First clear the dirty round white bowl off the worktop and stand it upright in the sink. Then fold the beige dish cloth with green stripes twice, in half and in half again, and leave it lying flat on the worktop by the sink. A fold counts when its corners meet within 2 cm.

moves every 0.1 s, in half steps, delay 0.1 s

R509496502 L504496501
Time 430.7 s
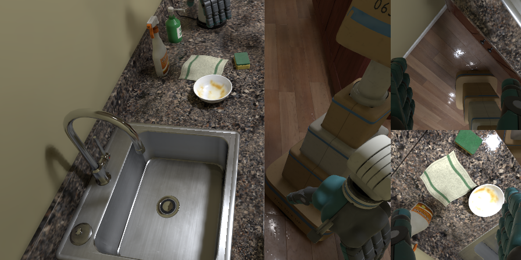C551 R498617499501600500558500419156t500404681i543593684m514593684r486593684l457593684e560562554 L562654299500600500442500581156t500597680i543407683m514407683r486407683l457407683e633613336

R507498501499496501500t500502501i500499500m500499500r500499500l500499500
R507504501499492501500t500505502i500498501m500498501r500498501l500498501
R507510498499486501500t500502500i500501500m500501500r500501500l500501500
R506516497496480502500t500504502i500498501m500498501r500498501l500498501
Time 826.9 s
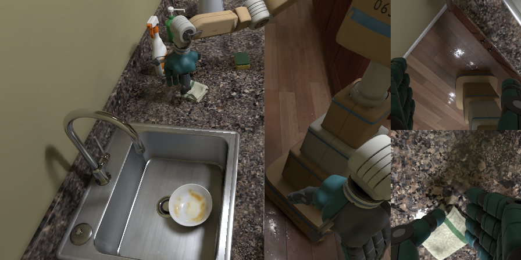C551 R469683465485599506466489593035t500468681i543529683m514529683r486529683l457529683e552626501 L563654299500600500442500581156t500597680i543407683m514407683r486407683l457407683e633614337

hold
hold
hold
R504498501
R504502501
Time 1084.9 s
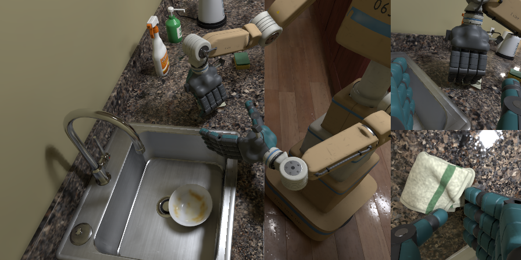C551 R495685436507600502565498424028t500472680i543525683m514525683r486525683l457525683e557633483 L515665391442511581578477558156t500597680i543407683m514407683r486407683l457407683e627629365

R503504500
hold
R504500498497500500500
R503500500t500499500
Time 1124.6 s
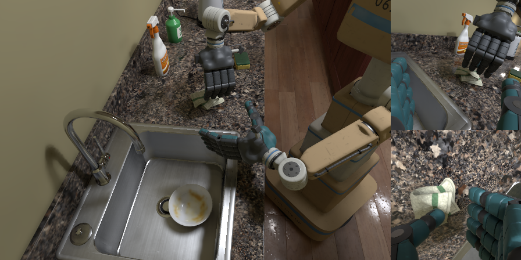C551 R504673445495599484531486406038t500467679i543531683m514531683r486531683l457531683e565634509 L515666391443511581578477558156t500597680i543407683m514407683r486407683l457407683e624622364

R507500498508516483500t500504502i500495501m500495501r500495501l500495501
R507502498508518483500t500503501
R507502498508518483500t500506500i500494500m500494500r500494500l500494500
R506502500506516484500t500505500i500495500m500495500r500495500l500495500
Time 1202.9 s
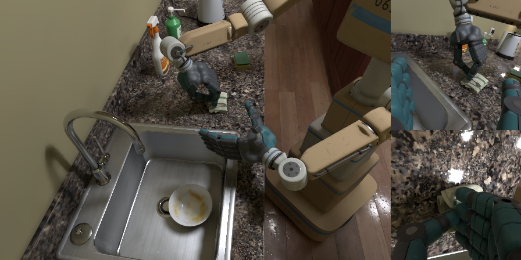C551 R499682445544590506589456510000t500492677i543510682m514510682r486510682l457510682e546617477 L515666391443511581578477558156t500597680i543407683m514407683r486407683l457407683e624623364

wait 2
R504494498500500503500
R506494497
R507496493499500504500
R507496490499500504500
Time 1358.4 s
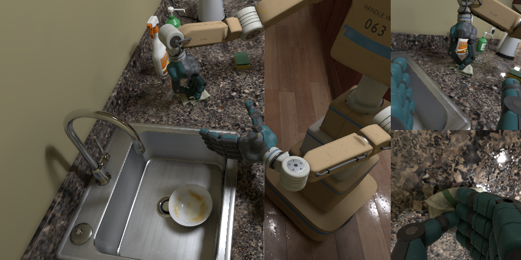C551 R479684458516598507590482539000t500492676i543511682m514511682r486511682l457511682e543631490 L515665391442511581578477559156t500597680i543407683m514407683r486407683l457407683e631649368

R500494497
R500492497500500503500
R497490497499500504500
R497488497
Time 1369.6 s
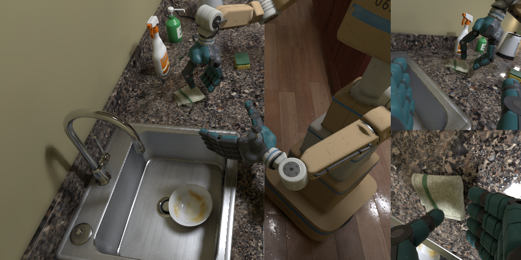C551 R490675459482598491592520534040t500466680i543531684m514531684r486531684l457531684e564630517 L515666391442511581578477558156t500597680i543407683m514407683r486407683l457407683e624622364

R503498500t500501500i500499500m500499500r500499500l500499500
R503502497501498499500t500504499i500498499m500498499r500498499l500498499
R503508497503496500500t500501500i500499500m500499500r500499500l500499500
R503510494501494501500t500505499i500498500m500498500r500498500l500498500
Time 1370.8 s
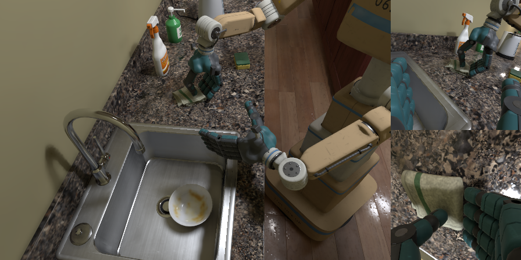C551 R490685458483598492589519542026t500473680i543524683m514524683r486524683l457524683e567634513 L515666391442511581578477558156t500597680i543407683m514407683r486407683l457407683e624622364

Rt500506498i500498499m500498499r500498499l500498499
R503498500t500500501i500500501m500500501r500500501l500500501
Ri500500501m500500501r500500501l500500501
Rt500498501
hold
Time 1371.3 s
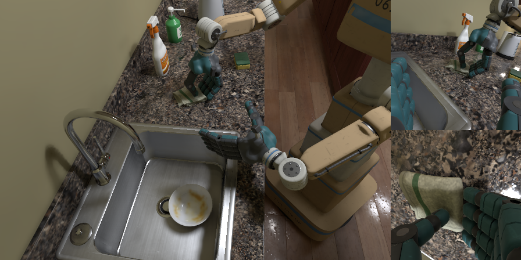C551 R490686458483598492589519542023t500474680i543523684m514523684r486523684l457523684e567634513 L515666391442511581578477558156t500597680i543407683m514407683r486407683l457407683e624622364

Ri500500499m500500499r500500499l500500499
hold
R503500500
R503504500
R503504500
R503502500
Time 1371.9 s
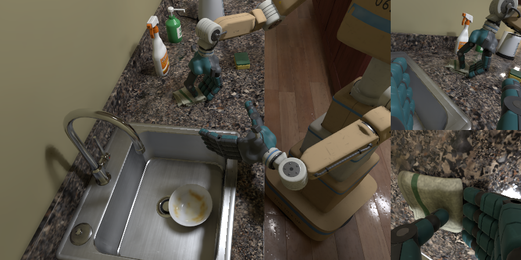C551 R490687458483598492589519542024t500474680i543523683m514523683r486523683l457523683e567635513 L515666391442511581578477558156t500597680i543407683m514407683r486407683l457407683e624622364

R504500498
R504498498501500499500
R503498500
hold
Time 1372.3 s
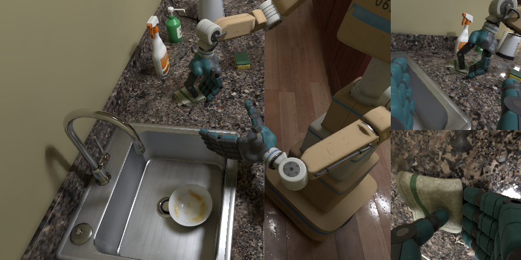C551 R490687458483598492589518542024t500474680i543523683m514523683r486523683l457523683e567635512 L515666391442511581578477558156t500597680i543407683m514407683r486407683l457407683e624622364

hold
Rt500499500
Rt500501500i500498500m500498500r500498500l500498500
R504496501t500503499i500499500m500499500r500499500l500499500
R507496501499500501500t500507498i500498500m500498500r500498500l500498500
R507498501t500512496i500496499m500496499r500496499l500496499
R507498501t500516494i500494498m500494498r500494498l500494498
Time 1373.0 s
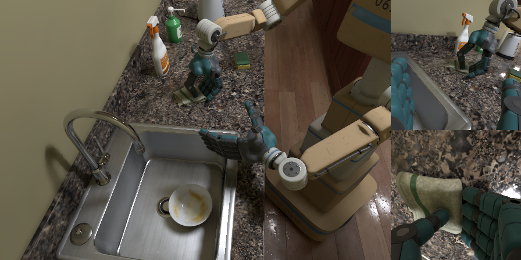C551 R490687458483598492589519542021t500475680i543522683m514522683r486522683l457522683e568635513 L515666391442511581578477558156t500597680i543407683m514407683r486407683l457407683e624622364

R507498501t500516494i500493498m500493498r500493498l500493498
R507498501
Rt500507498
Rt500504499i500498500m500498500r500498500l500498500
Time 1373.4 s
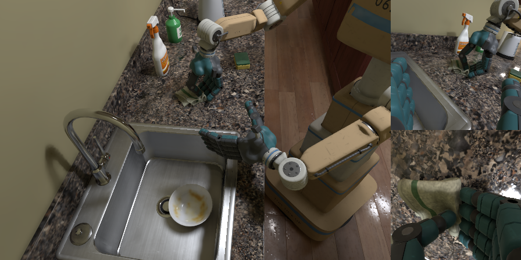C551 R491687458483598492589519542003t500488676i543516682m514516682r486516682l457516682e568635513 L515666391442511581578477558156t500597680i543407683m514407683r486407683l457407683e624622364

hold
hold
R504498501t500507498i500496499m500496499r500496499l500496499
Rt500509497i500495499m500495499r500495499l500495499
hold
Rt500510496i500495499m500495499r500495499l500495499
Rt500512495i500494498m500494498r500494498l500494498
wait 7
R501492499
R500486497501502499500
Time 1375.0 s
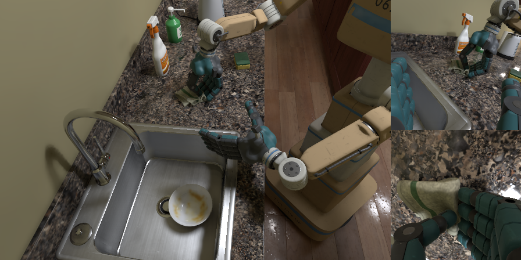C551 R491687458483598492589519542001t500488676i543514682m514514682r486514682l457514682e568635513 L515666391442511581578477558156t500597680i543407683m514407683r486407683l457407683e624622364

R497480497503502497500
R496476496501504496500
R496472496503506494500
R497468497503506494500 L510492501
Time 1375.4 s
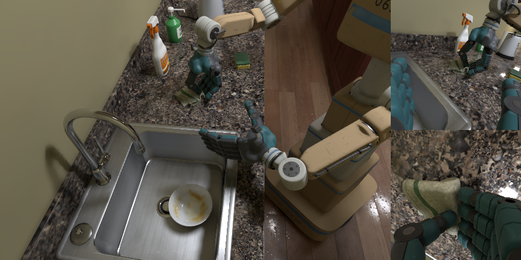C551 R490684458485599493590516540000t500488676i543514682m514514682r486514682l457514682e566634512 L515666391442511581578477558156t500597680i543407683m514407683r486407683l457407683e624622364

R500468497501508493500
R503472497501512493500
R501474499501516493500
R501474499501520493500
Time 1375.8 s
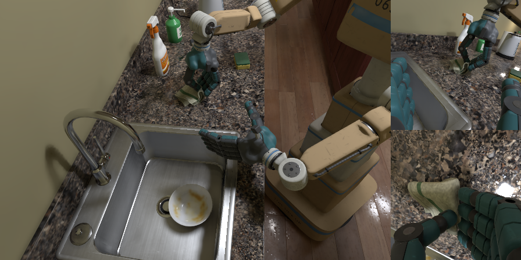C551 R490678457490599495594511533000t500489676i543514682m514514682r486514682l457514682e561631510 L515666391442511581578477558156t500597680i543407683m514407683r486407683l457407683e624622364

R500474500501522493500
R501476499500520494500
R501478499501520496500
R503480500503520494500
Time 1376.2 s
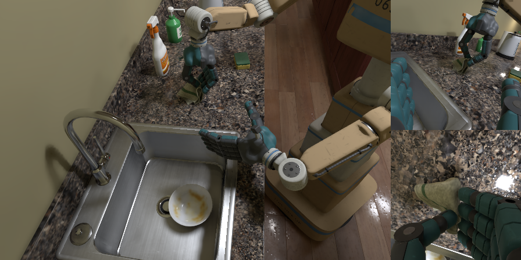C551 R489674457495600497598506518000t500489676i543514682m514514682r486514682l457514682e558628508 L515666391442511581578477558156t500597680i543407683m514407683r486407683l457407683e624622364

R503478500501520493500r500494498
R503478500501520496500m500494498
R503478500501522499500i500494498
R503476500501522499500l500494498
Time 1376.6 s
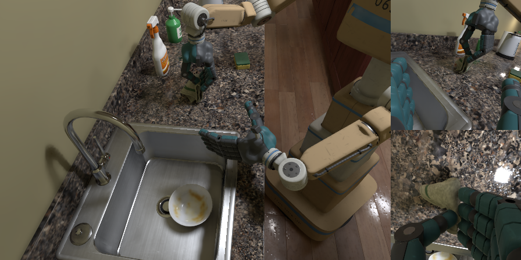C551 R489670457498600499600502503000t500489676i543514682m514514682r486514682l457514682e555626506 L515666391442511581578477558156t500597680i543407683m514407683r486407683l457407683e624622364

R503476500501520499500
R503480500501520499500t500511495
R503482500501520499500
R503482500501516499500
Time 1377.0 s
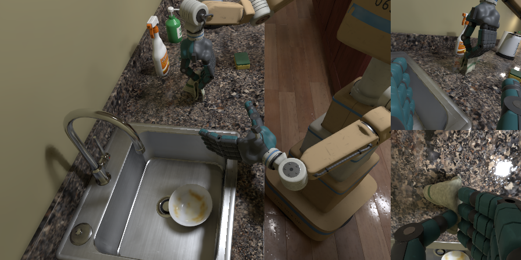C551 R489666457499600500599501485000t500489676i543514682m514514682r486514682l457514682e553624505 L515666391442511581578477558156t500597680i543407683m514407683r486407683l457407683e624622364

R503486500501512499500
R503490500501508499500
R504492501500504500500
hold
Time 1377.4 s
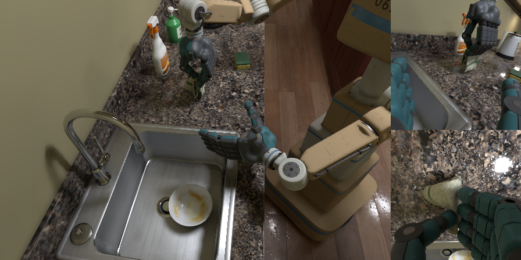C551 R489664457500600500598500479000t500489676i543514682m514514682r486514682l457514682e552623505 L515666391442511581578477558156t500597680i543407683m514407683r486407683l457407683e624622364

hold
hold
hold
R504496498
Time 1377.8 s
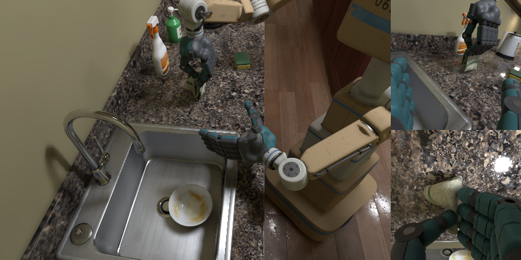C551 R489664457500600500598500479000t500489676i543514682m514514682r486514682l457514682e552623505 L515666391442511581578477558156t500597680i543407683m514407683r486407683l457407683e624622364

hold
hold
R503496500
hold
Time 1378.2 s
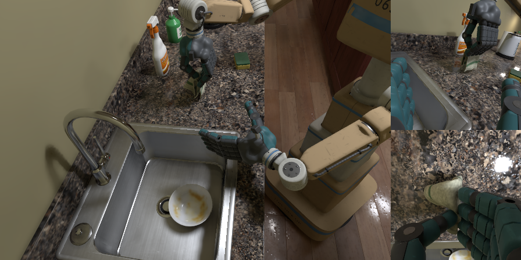C551 R489664457500600500598500479000t500489676i543514682m514514682r486514682l457514682e552623505 L515666391442511581578477558156t500597680i543407683m514407683r486407683l457407683e624622364

hold
hold
hold
hold
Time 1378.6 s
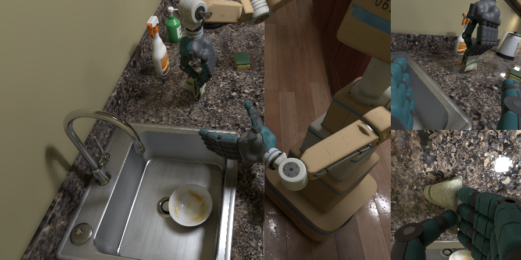C551 R489664457500600500598500479000t500489676i543514682m514514682r486514682l457514682e552623505 L515666391442511581578477558156t500597680i543407683m514407683r486407683l457407683e624622364

hold
hold
R503496500500502500500
hold
hold
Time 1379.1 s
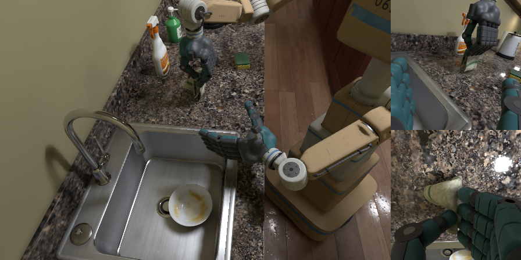C551 R489664457500600500598500478000t500489676i543514682m514514682r486514682l457514682e552623505 L515666391442511581578477558156t500597680i543407683m514407683r486407683l457407683e624622364

R506498500
R506502500
R503504500
R501506501
R503508500
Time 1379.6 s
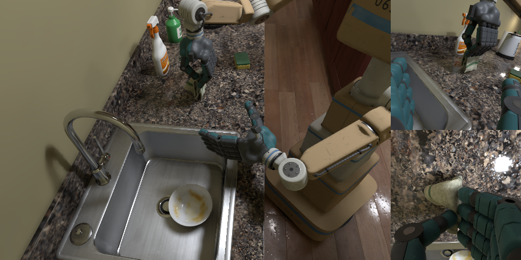C551 R489665457500600500598500478000t500489676i543514682m514514682r486514682l457514682e553623505 L515666391442511581578477558156t500597680i543407683m514407683r486407683l457407683e624622364

R503508500
R503508500
R504508501
R501508501
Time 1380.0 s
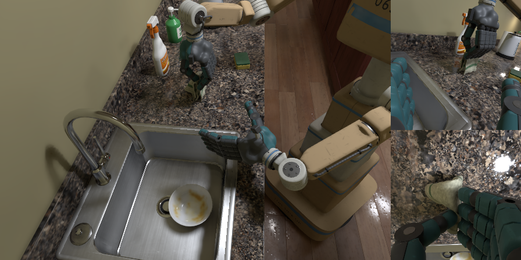C551 R489669457500600500598500478000t500489676i543514682m514514682r486514682l457514682e554625504 L515666391442511581578477558156t500597680i543407683m514407683r486407683l457407683e624622364

R499506501
R496506502
R496504502
R499502501
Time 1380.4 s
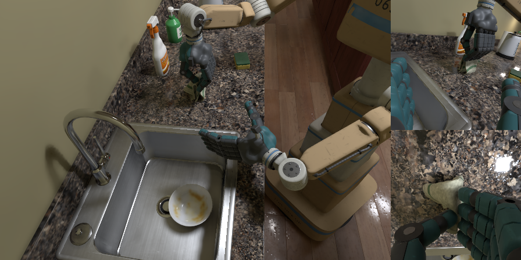C551 R488671458500600500598500478000t500489676i543514682m514514682r486514682l457514682e554625504 L515666391442511581578477558156t500597680i543407683m514407683r486407683l457407683e624622364

R500500500
R501498501
hold
hold
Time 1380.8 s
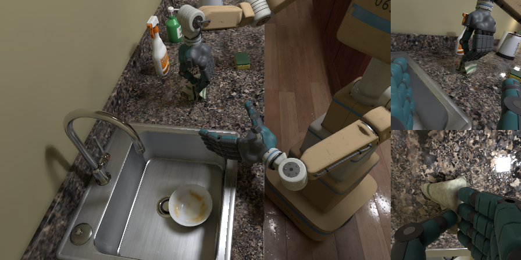C551 R487672458500600500598500478000t500489676i543514682m514514682r486514682l457514682e554625504 L515666391442511581578477558156t500597680i543407683m514407683r486407683l457407683e624622364

hold
R506492500
R510488498497500500500
R514482497496502499500
R517480496496504496500
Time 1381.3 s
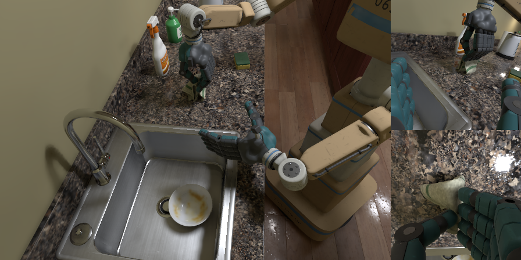C551 R488670457501600499597499478000t500489676i543514682m514514682r486514682l457514682e554625505 L515666391442511581578477558156t500597680i543407683m514407683r486407683l457407683e624622364

R518478498496504496500
R520478496494504497500
R524480495494504497500
R527484495494504497500
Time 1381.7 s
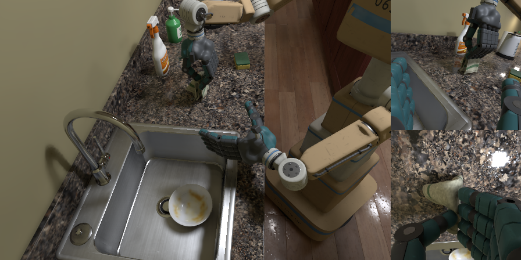C551 R491667456503600495597496475000t500489676i543514682m514514682r486514682l457514682e554624507 L515666391442511581578477558156t500597680i543407683m514407683r486407683l457407683e624622364

R525486496496504496500
R524488495496504496500
R522490493496504496500
R522490493496506496500
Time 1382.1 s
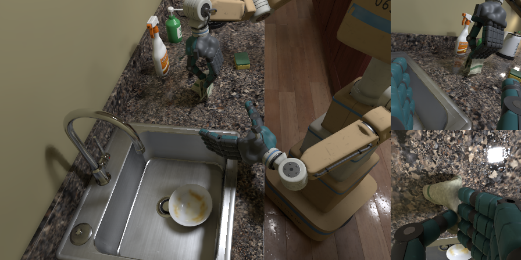C551 R496665455505600492596493473000t500489676i543514682m514514682r486514682l457514682e555624510 L515666391442511581578477558156t500597680i543407683m514407683r486407683l457407683e624622364

R520492496
R514496497497502500500
R506498497
R500500500499500499500
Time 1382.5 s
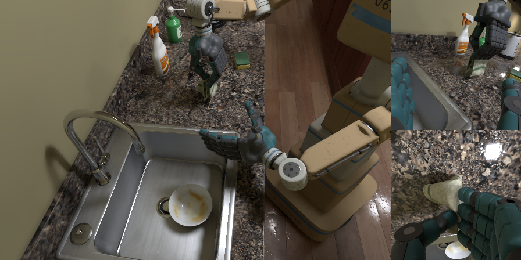C551 R499664454505599489595492470000t500489676i543514682m514514682r486514682l457514682e556624512 L515666391442511581578477558156t500597680i543407683m514407683r486407683l457407683e624622364

R493502502
R489504503
R486504506
R485504505
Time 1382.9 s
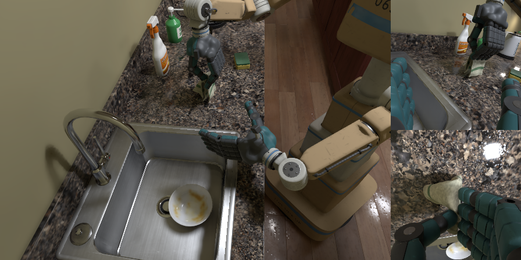C551 R497666455506599489595491471000t500489676i543514682m514514682r486514682l457514682e555624512 L515666391442511581578477558156t500597680i543407683m514407683r486407683l457407683e624622364

R485504505
R482506505
R482506505500500500500
R482504505
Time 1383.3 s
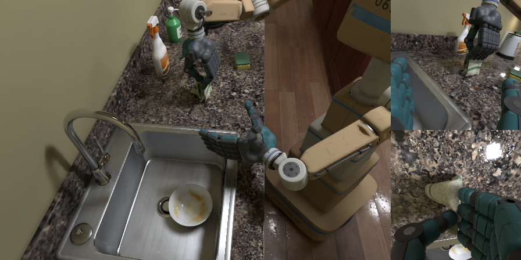C551 R492668456507599489595490471000t500489676i543514682m514514682r486514682l457514682e554623511 L515666391442511581578477558156t500597680i543407683m514407683r486407683l457407683e624622364

R483504506501500499500
R482504508
R485504508500502500500
R486500506500502500500
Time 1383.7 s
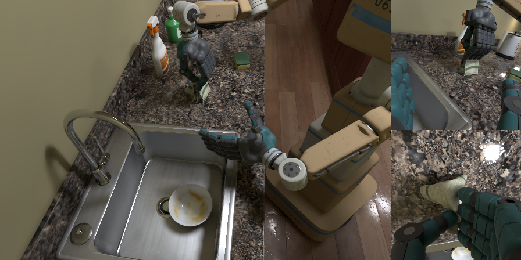C551 R488670457508599489595489471000t500489676i543514682m514514682r486514682l457514682e552621508 L515666391442511581578477558156t500597680i543407683m514407683r486407683l457407683e624622364

R490498505
R496498502500500500500
hold
hold
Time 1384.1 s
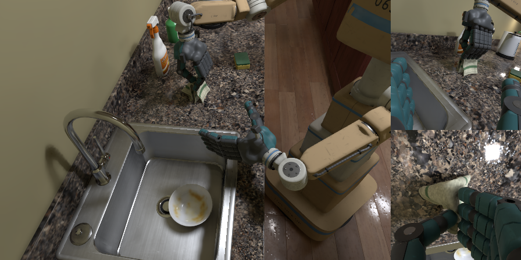C551 R485671458509599489595488470000t500489676i543514682m514514682r486514682l457514682e550620507 L515666391442511581578477558156t500597680i543407683m514407683r486407683l457407683e624622364

hold
hold
R503498500
R501500501
R501500501
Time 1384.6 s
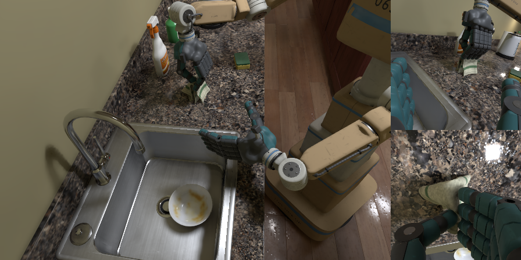C551 R485671458509599489595488470000t500489676i543514682m514514682r486514682l457514682e551620507 L515666391442511581578477558156t500597680i543407683m514407683r486407683l457407683e624622364

R501502501501498501500
R501506499
R501510499501498501500
R503508500
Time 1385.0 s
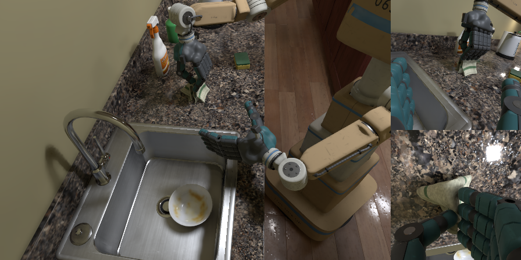C551 R485673458509599490595489471000t500489676i543514682m514514682r486514682l457514682e551621506 L515666391442511581578477558156t500597680i543407683m514407683r486407683l457407683e624622364

R503506500503498500500
R503508500
R506510500501498501500
R507510498501498501500
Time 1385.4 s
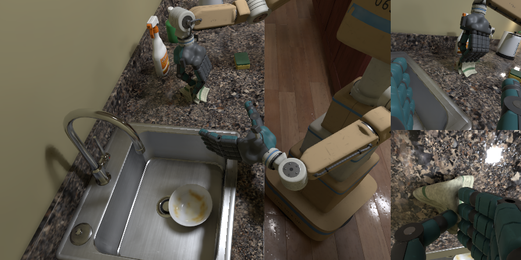C551 R484675458509599492596489473000t500489676i543514682m514514682r486514682l457514682e551622504 L515666391442511581578477558156t500597680i543407683m514407683r486407683l457407683e624622364

R507508498501498501500
R507508498501498501500
R506508500501498501500
R504504501
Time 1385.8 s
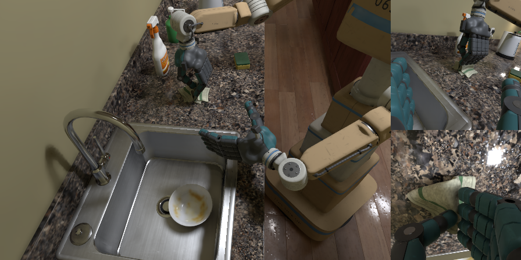C551 R485678458509599493596490474000t500489676i543514682m514514682r486514682l457514682e552623504 L515666391442511581578477558156t500597680i543407683m514407683r486407683l457407683e624622364

R506500503
hold
hold
hold
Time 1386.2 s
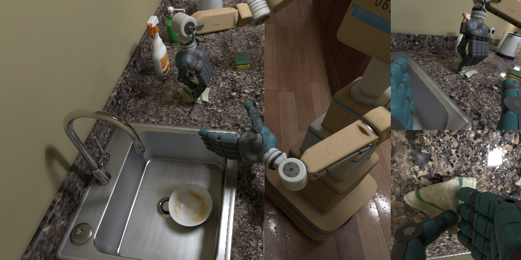C551 R485680458508599493596490475000t500489676i543514682m514514682r486514682l457514682e553624504 L515666391442511581578477558156t500597680i543407683m514407683r486407683l457407683e624622364

R500494500501500499500
R497492500
R494490500
R492490503
